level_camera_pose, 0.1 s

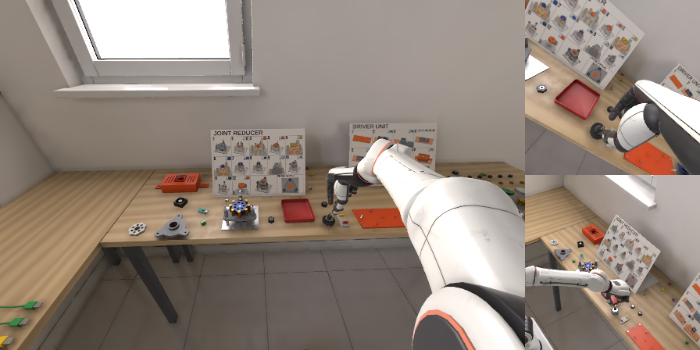R 251 478 524, -1 100 1, -4 -1 100, 13, tips 21 42 177, 22 90 178, 9 62 106, -14 57 94, -30 56 85. Base. Camera 586, 0 56 83, 100 0 0
R563619381499600501496499600013t500500500i500500500m500500500r500500500l500500500 B500500500

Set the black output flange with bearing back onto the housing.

R563623381500600501496499600013t501500500i500501500
